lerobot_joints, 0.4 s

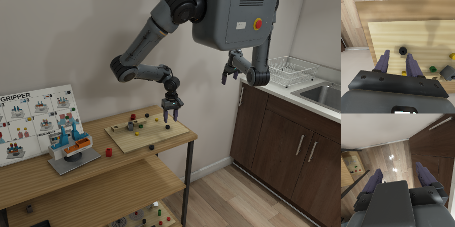R joints -14 -4 24 113 19 -80 -43, 350 -446 164, 24 -21 -95, -3 -98 21, 94. L joints 30 31 -83 100 -67 -52 132, 243 108 66, -1 0 -100, 22 97 0, 46. Torso joints 775. Base. Camera -788 855 775, 72 -52 -47, -57 -82 4
{"right_j1.pos": -14.3, "right_j2.pos": -4.0, "right_j3.pos": 23.8, "right_j4.pos": 112.8, "right_j5.pos": 19.0, "right_j6.pos": -80.1, "right_j7.pos": -42.8, "right_grip.pos": 100, "left_j1.pos": 30.5, "left_j2.pos": 31.0, "left_j3.pos": -82.9, "left_j4.pos": 100.1, "left_j5.pos": -67.1, "left_j6.pos": -52.4, "left_j7.pos": 131.6, "left_grip.pos": 49, "t1.pos": 775.4, "forward.pos": 0.0, "left.pos": 0.0, "turn_left.pos": 0.0}

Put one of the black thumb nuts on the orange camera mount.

{"right_j1.pos": -14.3, "right_j2.pos": -4.0, "right_j3.pos": 23.8, "right_j4.pos": 112.8, "right_j5.pos": 18.9, "right_j6.pos": -80.1, "right_j7.pos": -42.9, "right_grip.pos": 100, "left_j1.pos": 29.4, "left_j2.pos": 31.8, "left_j3.pos": -83.2, "left_j4.pos": 96.0, "left_j5.pos": -62.3, "left_j6.pos": -50.2, "left_j7.pos": 127.4, "left_grip.pos": 49, "t1.pos": 775.4, "forward.pos": -0.1, "left.pos": 0.1, "turn_left.pos": 0.0}
